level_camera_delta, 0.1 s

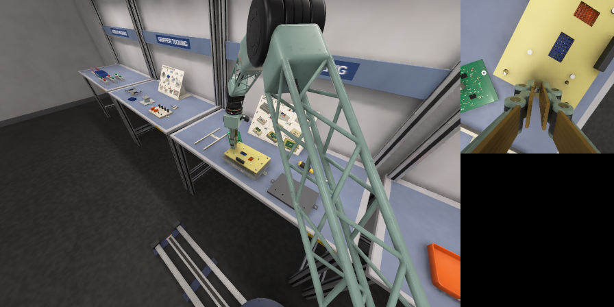R 22 642 770, 0 100 0, -34 0 -94, 9. Camera 1590, 0 68 73, 100 0 0

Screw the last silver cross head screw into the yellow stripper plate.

R499502501500542500491
